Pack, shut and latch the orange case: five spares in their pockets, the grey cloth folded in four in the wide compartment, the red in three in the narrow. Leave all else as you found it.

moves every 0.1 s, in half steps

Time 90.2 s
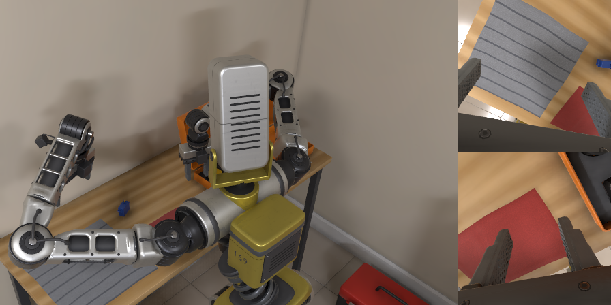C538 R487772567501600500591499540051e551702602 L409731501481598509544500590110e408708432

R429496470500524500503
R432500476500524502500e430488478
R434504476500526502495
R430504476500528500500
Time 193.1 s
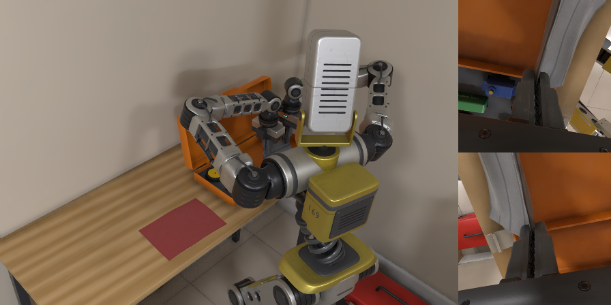C538 R566776628498600493428504569003e638705633 L549776611507600503572497431004e487710567

R483514519 L480514515498500500500
R483514519500500500500 L480516517
R483516519 L480516517
R483516519500500498500 L480514517500500498500
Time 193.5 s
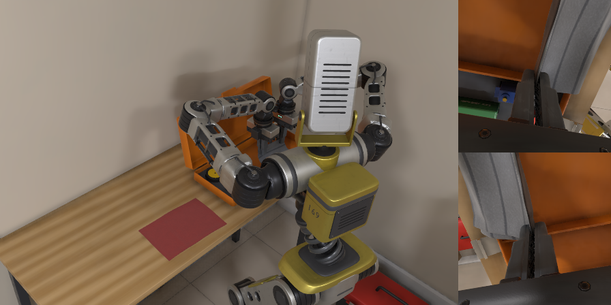C538 R562779632498600492428504569003e634707635 L545779614507600502572496431004e486713568

R483516519 L480516515
R485516518 L480518515
R485518518500500500500 L482518515498500500500
R484520517500500498500e476506502 L482518515
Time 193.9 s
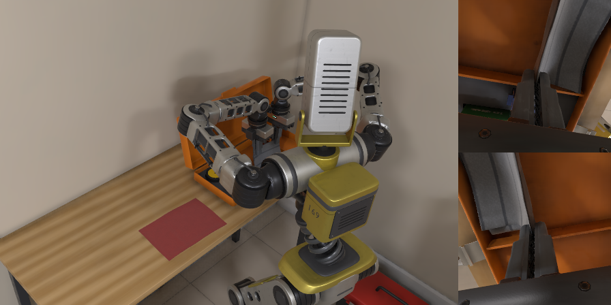C538 R558783636499600491428505569003e629709636 L541783618509600501572495431004e485716567

R484520517500500498500 L482520513e500508500
R486518516500500498500 L484520513
R488520516 L486518514498500498500
R488522516500500498500 L486522514
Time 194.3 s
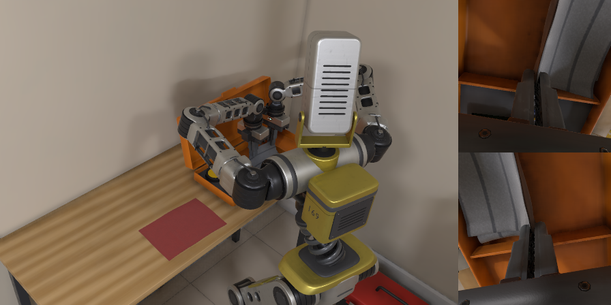C538 R556787639500600491428506569003e624711636 L538787621509600500572494431004e485719568

R488522516 L484522515
R488522516 L484522513
R486522516500500500500 L484522513
R486520514 L484522513
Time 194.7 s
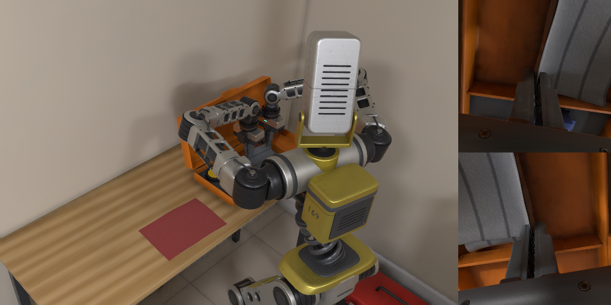C538 R552791642500600490428507569003e620714637 L535792624510600500572493431004e486722568

R490518514 L486518512
R492516511 L487514510
R495512509 L491512507
R497508507 L492508503
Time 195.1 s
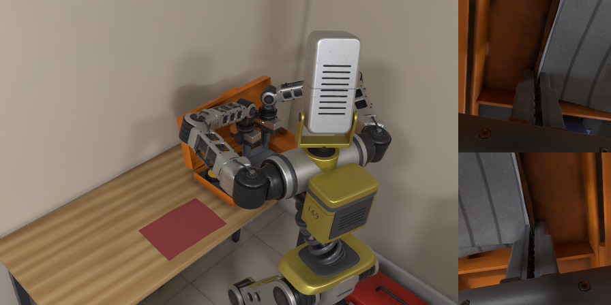C538 R550795644500600490428507569003e617717637 L532795626510600500572493431004e486725569

R499504504 L496504503
L498502500500498500500
hold
hold
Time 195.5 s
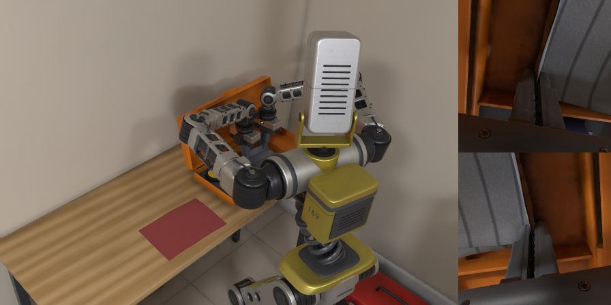C538 R550795644500600490428507569003e616717637 L532796626510600500572493431004e486725569

R502502502500500500519 L498498500500500500518
hold
hold
L502498500
hold
